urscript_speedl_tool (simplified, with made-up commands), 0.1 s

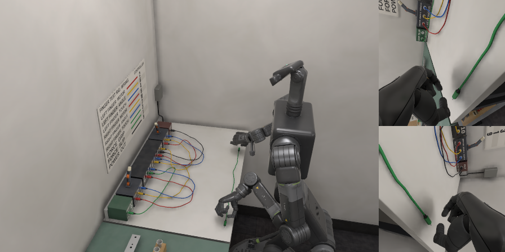R 292 1255 1805, 13 77 63, -97 -2 23, 7, tips 18 31 107, 18 63 108, 7 44 74, -10 41 66, -22 39 59. L 152 1257 1199, -16 77 -62, 97 2 -22, 7, tips 17 -31 106, 18 -63 108, 7 -44 74, -10 -40 66, -22 -40 59. Base. Camera 1296, -1 53 85, 100 1 0

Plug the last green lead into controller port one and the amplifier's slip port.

right: speedl(in_tool([0.018, -0.003, 0.028, 0.00, 0.00, 0.00]), a=5)
right: rq_move(237)
right: set_thumb([0.000, 0.000, 0.000])
right: set_index([0.000, 0.000, 0.000])
right: set_middle([0.000, 0.000, 0.000])
right: set_ring([0.000, 0.000, 0.000])
right: set_little([0.000, 0.000, 0.000])
left: speedl(in_tool([0.022, 0.004, 0.022, 0.00, 0.00, 0.00]), a=5)
left: rq_move(237)
left: set_thumb([0.000, 0.000, 0.000])
left: set_index([0.000, 0.000, 0.000])
left: set_middle([0.000, 0.000, 0.000])
left: set_ring([0.000, 0.000, 0.000])
left: set_little([0.000, 0.000, 0.000])
set_base([0.000, 0.000, 0.00])
